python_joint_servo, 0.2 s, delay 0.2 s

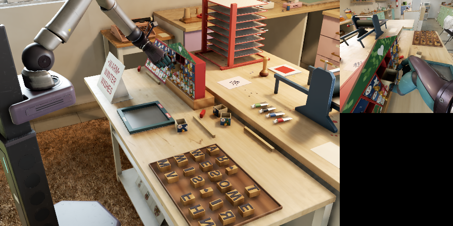R joints 0 50 13 87 102 -62 2, 662 -73 174, 61 -20 -77, -32 -95 0, 25, tips 14 19 124, 15 73 126, 6 45 63, -10 43 56, -22 42 51. Torso joints 744. Base. Camera -396 -1256 788, 58 66 -49, 74 -67 -3
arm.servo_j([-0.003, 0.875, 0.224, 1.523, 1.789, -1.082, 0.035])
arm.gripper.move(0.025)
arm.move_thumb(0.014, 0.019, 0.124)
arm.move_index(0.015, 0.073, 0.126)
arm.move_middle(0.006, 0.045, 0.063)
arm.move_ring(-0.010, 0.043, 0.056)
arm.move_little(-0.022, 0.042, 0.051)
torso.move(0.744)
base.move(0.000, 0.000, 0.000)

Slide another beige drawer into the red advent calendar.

arm.servo_j([0.007, 0.906, 0.223, 1.459, 1.793, -1.081, -0.006])
arm.gripper.move(0.010)
arm.move_thumb(0.015, 0.031, 0.122)
arm.move_index(0.016, 0.060, 0.123)
arm.move_ring(-0.011, 0.043, 0.055)
